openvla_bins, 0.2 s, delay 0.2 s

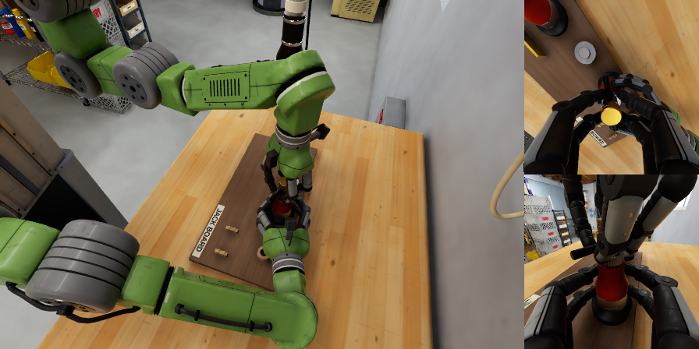R 47 66 616, -1 -66 75, 100 0 1, 27, tips 19 -21 146, 18 22 146, -18 29 146, -18 -29 146. L 48 29 569, -2 61 79, 56 66 -50, 13, tips 19 14 147, 18 -15 147, -18 -14 146, -18 14 147. Base. Camera 589, 2 -61 -79

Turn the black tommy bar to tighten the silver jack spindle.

128 128 128 128 128 128 23 128 128 128 128 128 128 128 128 128 128 128 128 128 128 128 128 130 130 21 128 128 128 128 129 128 128 128 128 128 128 128 128 128 128
